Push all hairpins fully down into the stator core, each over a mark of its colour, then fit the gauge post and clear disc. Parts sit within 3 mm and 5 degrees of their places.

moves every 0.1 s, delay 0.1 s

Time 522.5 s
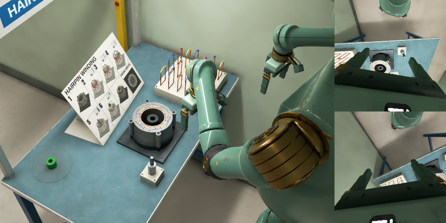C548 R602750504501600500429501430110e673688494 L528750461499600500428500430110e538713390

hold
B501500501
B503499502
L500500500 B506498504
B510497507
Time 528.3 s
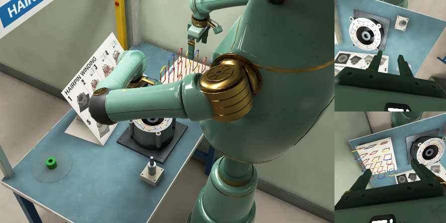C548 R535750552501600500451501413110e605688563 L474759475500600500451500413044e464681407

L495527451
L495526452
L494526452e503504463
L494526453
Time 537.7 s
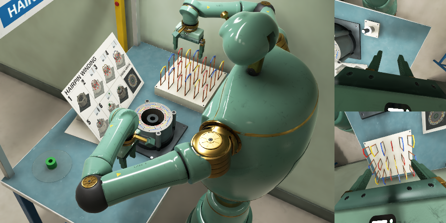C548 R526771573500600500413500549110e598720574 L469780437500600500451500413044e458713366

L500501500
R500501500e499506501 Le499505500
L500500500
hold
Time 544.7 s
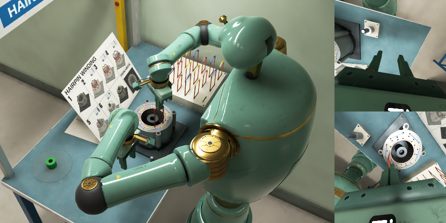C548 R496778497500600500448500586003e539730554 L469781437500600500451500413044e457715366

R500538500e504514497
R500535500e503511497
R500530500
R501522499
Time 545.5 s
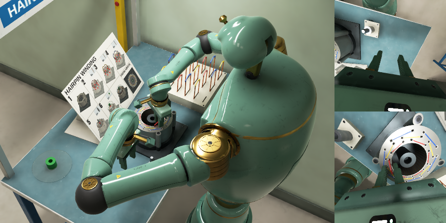C548 R496801497500600500449500586019e542739552 L469781437500600500451500413044e457715366

hold
hold
hold
R500486501
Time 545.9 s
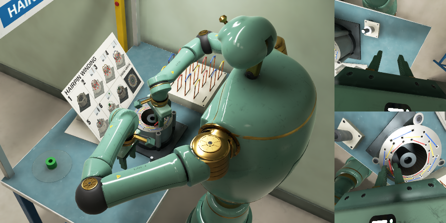C548 R496801497500600500448500586019e542739552 L469781437500600500451500413044e457715366

R502475505500499500500
R508478522500496500500
R513487540500492500500
R517493550500489500500
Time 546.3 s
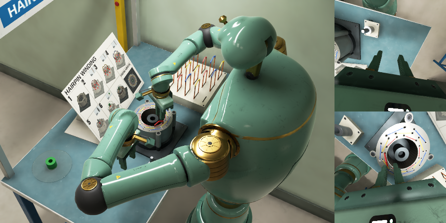C548 R498793504500600500445500583019e544734556 L469781437500600500451500413044e457715366

R518496552500488499500
R518497552500489499500
R517498552500489500500
R517498551500488500500
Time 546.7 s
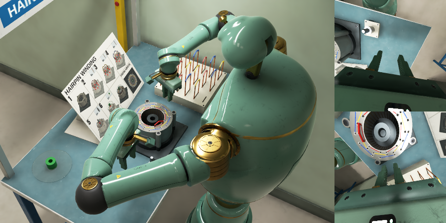C548 R505791527500600500431500573019e560727568 L469781437500600500451500413044e457715366

R517498552500488499500
R517498551500489499500
R517498551500488500500
R517498551501489500500
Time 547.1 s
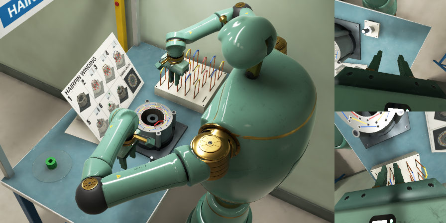C548 R512791549500600499419500559019e577722574 L469781437500600500451500413044e457715366

R517499548501491500500
R512506535500494500500
R506513519
R503510508501499499500
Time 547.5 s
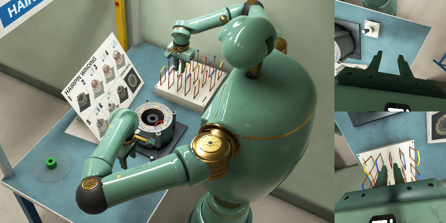C548 R518792567500600499413500549019e587719576 L470780437500600500451500413044e457715366

R501503502
hold
hold
R501508498
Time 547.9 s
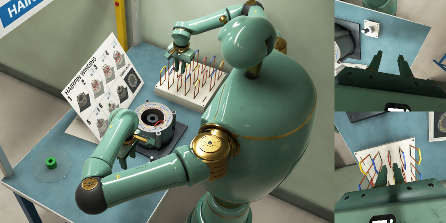C548 R519794568500600500413500549019e587720576 L469781437500600500451500413044e457715366

R501515497
R501517498
R501515499
R501509500
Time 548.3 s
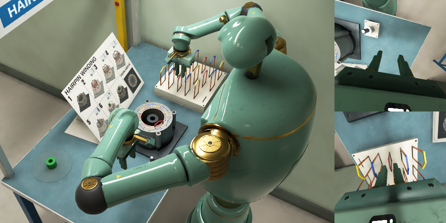C548 R519800568501600500413500549019e587722575 L469781437500600500451500413044e457715366

R500504500
hold
hold
R501500500500500501482
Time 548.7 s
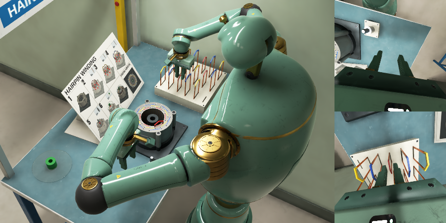C548 R519802568500600500413500549019e586723575 L469781437500600500451500413044e457715366

hold
hold
hold
R500498500
R500489500
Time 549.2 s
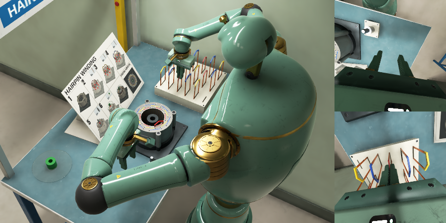C548 R519802568500600500413499549003e587723575 L469781437500600500451500413044e457715366

R500477500
R500464499
R501454499
R501449500499498499500
